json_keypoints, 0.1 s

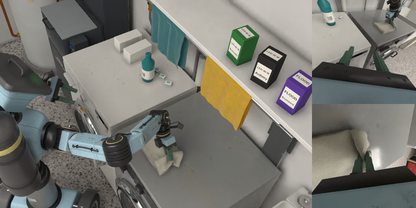R 110 -675 45, -34 -34 -87, -61 -63 49, 9. L 270 -170 147, 17 -88 -45, -99 -15 -7, 58. Camera -727 -746 1422, 63 11 -77, 21 -98 3
{"right": {"points": [151.4, -634.3, 149.8, 119.1, -666.3, 37.8, 101.2, -684.6, 52.0]}, "left": {"points": [250.3, -64.4, 201.1, 231.5, -175.7, 144.8, 308.7, -164.0, 150.1]}}

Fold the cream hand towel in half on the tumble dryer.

{"right": {"points": [136.1, -649.2, 150.8, 113.8, -670.9, 34.2, 97.5, -687.4, 43.0]}, "left": {"points": [250.0, -64.5, 200.9, 231.3, -175.9, 144.6, 308.5, -164.1, 150.0]}}
